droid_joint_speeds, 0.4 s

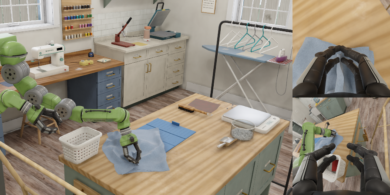R joints -51 -43 95 72 12 -80 158, 445 181 1178, 66 53 -53, 28 -83 -48, 28, tips 19 -22 146, 18 22 147, -18 22 147, -18 -22 147. L joints 30 40 18 38 41 -87 54, 699 482 956, 47 -3 -88, -44 -87 -21, 0, tips 18 3 147, 18 -6 149, -18 -9 147, -18 6 147. Torso joints 782. Camera 1706 -711 1924, -58 73 -36, 77 64 5

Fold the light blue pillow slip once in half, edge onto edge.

[0.00, 0.00, 0.00, 0.00, 0.00, 0.00, 0.00, 0.78, 0.000, 0.000, 0.000, 0.000, 0.000, 0.000, 0.000, 0.000, 0.000, 0.000, 0.000, 0.000, 0.01, 0.00, -0.01, -0.01, 0.01, 0.01, -0.01, 1.00, 0.000, 0.000, 0.000, 0.000, 0.000, 0.000, 0.000, 0.000, 0.000, 0.000, 0.000, 0.000, 0.000]
